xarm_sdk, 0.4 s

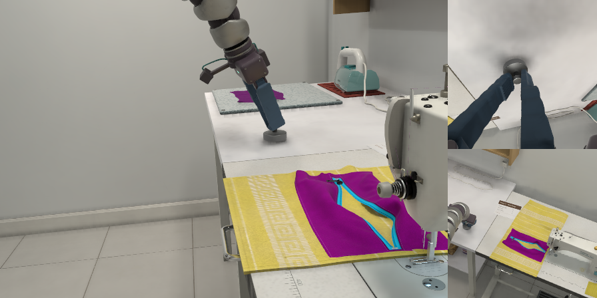R 740 -372 43, 40 -15 -91, 59 80 13, 19. Camera -78 -930 288, 72 63 -30, 64 -76 -7
arm.set_servo_cartesian([740.5, -371.9, 42.5, 172.1, 23.8, 140.2])
arm.set_gripper_position(138)

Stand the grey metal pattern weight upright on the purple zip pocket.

arm.set_servo_cartesian([730.6, -388.3, 100.7, 172.2, 23.8, 140.3])
arm.set_gripper_position(0)
